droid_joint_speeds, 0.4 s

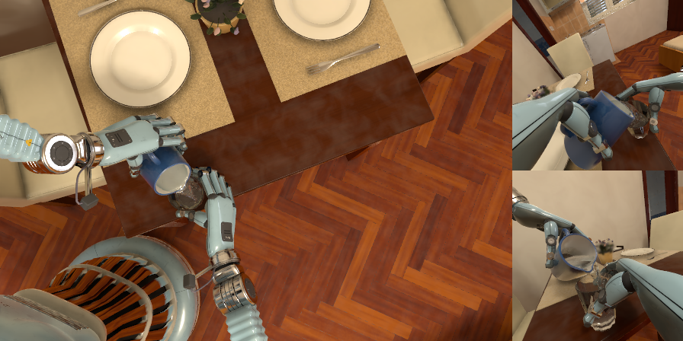R joints -2 69 -30 123 -149 0 -107, 414 -130 60, -6 79 -61, 98 17 12, 67, tips 17 47 130, 25 132 128, 7 129 127, -11 126 122, -28 129 106. L joints 131 41 -132 125 26 -23 130, 453 -50 140, -28 -6 -96, -81 55 20, 85, tips 15 -41 130, 25 -143 128, 6 -144 128, -12 -142 122, -28 -142 106. Torso joints 330. Camera 399 -297 1148, 12 5 -99, 40 -92 0

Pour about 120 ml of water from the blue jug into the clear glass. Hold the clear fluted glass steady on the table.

[0.00, 0.00, 0.00, 0.00, 0.00, 0.01, 0.00, 0.51, 0.000, 0.000, 0.000, 0.000, 0.000, 0.000, 0.000, 0.000, 0.000, 0.000, 0.000, 0.000, 0.000, 0.000, 0.000, 0.01, 0.00, 0.00, 0.00, 0.01, -0.01, -0.02, 0.34, 0.000, 0.000, 0.000, 0.000, 0.000, 0.000, 0.000, 0.000, 0.000, 0.000, 0.000, 0.000, 0.000, 0.000, 0.000, 0.000]
